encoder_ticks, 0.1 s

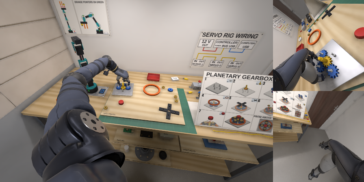R joints 38 123 -29 123 108 -51 18, 388 -434 268, 0 0 -100, 100 0 0, 96, tips 15 -12 123, 21 106 124, 4 106 125, -13 107 122, -28 104 102. L joints 33 77 -31 48 116 -73 -88, 453 673 35, 8 10 -99, -72 69 1, 34, tips 15 -13 124, 15 -81 125, 6 -43 74, -10 -41 63, -22 -40 58. Torso joints 584. Base. Head 52 40. Camera 103 67 546, 47 60 -64, 79 -62 0
2475,3450,1719,3452,3277,1470,2252,96,15,-12,123,21,106,124,4,106,125,-13,107,122,-28,104,102,2427,2924,1693,2590,3369,1216,1045,34,15,-13,124,15,-81,125,6,-43,74,-10,-41,63,-22,-40,58,584,0,0,2048,2638,2502

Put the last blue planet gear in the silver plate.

2477,3450,1718,3452,3278,1470,2251,96,15,-12,123,21,106,124,4,106,125,-13,107,122,-28,104,102,2438,2947,1700,2617,3365,1199,1074,34,15,-13,124,15,-80,125,6,-43,73,-10,-41,64,-22,-40,59,584,0,0,2048,2638,2502
